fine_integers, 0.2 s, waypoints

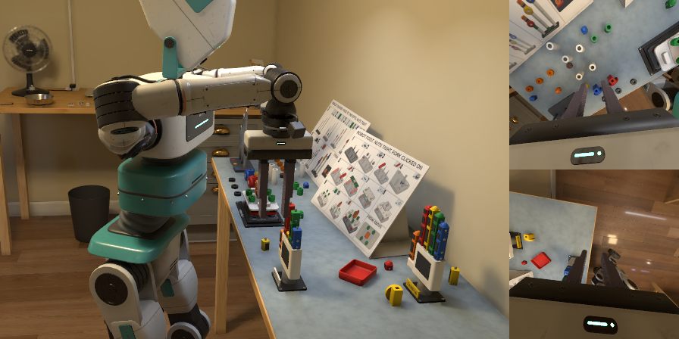R 430 -331 1118, 0 0 -100, -90 -44 0, 36. L 213 538 1010, 0 -2 -100, -1 -100 2, 36. Base. Camera 640 -1334 1553, -23 92 -32, 96 26 5
43033,-33131,111811,-26613,16633,38,3560,21250,53757,101015,31230,-134,-60,3631,0,0,0

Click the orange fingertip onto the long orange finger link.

43062,-33124,111791,-26626,16647,48,3560,19149,60259,100020,31359,1484,-58,3631,1,2,1
